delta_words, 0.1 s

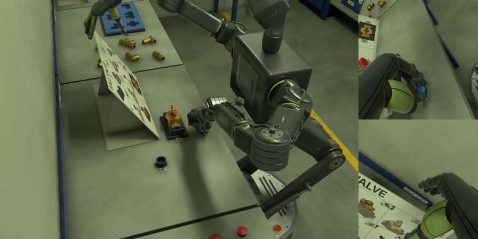R -255 595 1139, 0 100 0, -96 0 -28, 96, tips 15 -12 123, 21 106 124, 4 106 125, -13 107 122, -28 104 102. L 80 913 982, 0 100 0, 43 0 -90, 9, tips 15 -35 124, 24 -59 125, 6 -57 125, -10 -40 62, -21 -39 56. Base. Camera 928, -1 66 75, 100 1 0

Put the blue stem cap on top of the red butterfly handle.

R right 0 tipaway 0t500500500 L right 0 close 9t501489497i499506498m500504498r500500497l500500498 B500500500
